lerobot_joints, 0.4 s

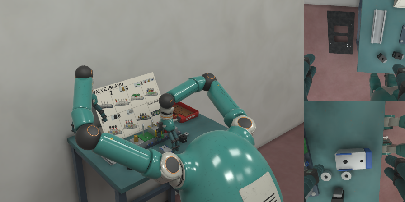R joints 140 48 -77 118 114 -87 -80, 362 1 69, 0 0 -100, -100 0 0, 104, tips 0 -61 146, 12 60 147, -12 60 147. L joints 169 86 -104 84 -61 115 -57, 470 346 261, 0 0 -100, 0 -100 0, 126, tips 0 75 145, 12 -74 147, -12 -74 147. Torso joints 322. Base. Camera -750 920 1007, 72 -54 -44, -61 -79 -3
{"right_j1.pos": 140.5, "right_j2.pos": 47.8, "right_j3.pos": -77.2, "right_j4.pos": 117.5, "right_j5.pos": 114.0, "right_j6.pos": -86.9, "right_j7.pos": -79.9, "right_grip.pos": 82, "right_thumb_x.pos": 0.0, "right_thumb_y.pos": -61.0, "right_thumb_z.pos": 145.6, "right_index_x.pos": 11.5, "right_index_y.pos": 60.0, "right_index_z.pos": 146.8, "right_middle_x.pos": -11.5, "right_middle_y.pos": 59.9, "right_middle_z.pos": 146.7, "left_j1.pos": 168.8, "left_j2.pos": 86.3, "left_j3.pos": -104.2, "left_j4.pos": 84.1, "left_j5.pos": -60.6, "left_j6.pos": 115.4, "left_j7.pos": -56.9, "left_grip.pos": 100, "left_thumb_x.pos": 0.0, "left_thumb_y.pos": 75.1, "left_thumb_z.pos": 145.5, "left_index_x.pos": 11.5, "left_index_y.pos": -74.1, "left_index_z.pos": 146.5, "left_middle_x.pos": -11.5, "left_middle_y.pos": -74.1, "left_middle_z.pos": 146.5, "t1.pos": 321.5, "forward.pos": 0.0, "left.pos": 0.0, "turn_left.pos": 0.0}

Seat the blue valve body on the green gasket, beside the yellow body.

{"right_j1.pos": 139.7, "right_j2.pos": 47.7, "right_j3.pos": -77.5, "right_j4.pos": 118.0, "right_j5.pos": 113.0, "right_j6.pos": -86.4, "right_j7.pos": -79.7, "right_grip.pos": 77, "right_thumb_x.pos": 0.0, "right_thumb_y.pos": -55.0, "right_thumb_z.pos": 145.6, "right_index_x.pos": 11.5, "right_index_y.pos": 56.0, "right_index_z.pos": 146.8, "right_middle_x.pos": -11.5, "right_middle_y.pos": 55.9, "right_middle_z.pos": 146.7, "left_j1.pos": 168.8, "left_j2.pos": 86.3, "left_j3.pos": -104.2, "left_j4.pos": 84.1, "left_j5.pos": -60.6, "left_j6.pos": 115.4, "left_j7.pos": -56.9, "left_grip.pos": 100, "left_thumb_x.pos": 0.0, "left_thumb_y.pos": 75.1, "left_thumb_z.pos": 145.4, "left_index_x.pos": 11.5, "left_index_y.pos": -74.1, "left_index_z.pos": 146.5, "left_middle_x.pos": -11.5, "left_middle_y.pos": -74.1, "left_middle_z.pos": 146.5, "t1.pos": 321.6, "forward.pos": 0.1, "left.pos": 0.0, "turn_left.pos": 0.0}
